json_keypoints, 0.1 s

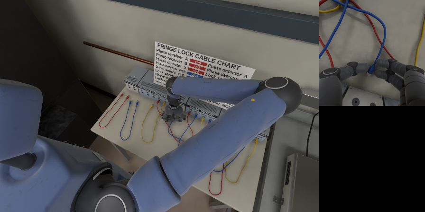R 608 -150 16, 0 0 -100, -31 95 0, 17, tips 0 -20 158, 15 19 160, -15 19 160. Base. Camera 135 -369 1001, 45 31 -84, 47 -88 -7
{"arm": {"points": [608.3, -149.5, 136.0, 614.1, -167.0, 16.0, 602.6, -132.2, 16.0], "thumb": [0.0, -20.2, 158.4], "index": [15.2, 19.1, 159.8], "middle": [-15.2, 18.8, 160.3]}, "base": [0.0, 0.0, 0.000]}

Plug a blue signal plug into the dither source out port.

{"arm": {"points": [609.2, -148.2, 159.6, 614.8, -165.5, 39.6, 603.5, -131.2, 39.6], "thumb": [0.0, -19.6, 158.4], "index": [15.2, 18.9, 159.9], "middle": [-15.2, 18.4, 160.3]}}
